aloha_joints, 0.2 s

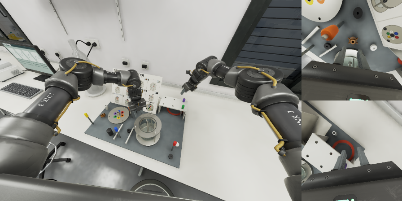R joints 92 13 -110 45 -56 16 -90, 748 -189 164, 27 21 -94, 62 -78 0, 34. L joints 92 15 -115 81 -65 13 8, 547 136 96, -12 -7 -99, 50 -86 0, 34. Torso joints 884. Base. Camera 130 9 681, 69 7 -72, 10 -99 0
[1.609, 0.253, -2.008, 1.413, -1.136, 0.236, 0.134, 0.31, 1.604, 0.235, -1.917, 0.785, -0.984, 0.278, -1.573, 0.31, 0.884, 0.000, 0.000, 0.000]

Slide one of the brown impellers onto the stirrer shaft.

[1.570, 0.248, -2.023, 1.377, -1.100, 0.215, 0.189, 0.31, 1.600, 0.237, -1.916, 0.788, -0.980, 0.274, -1.572, 0.31, 0.887, 0.000, 0.000, 0.000]
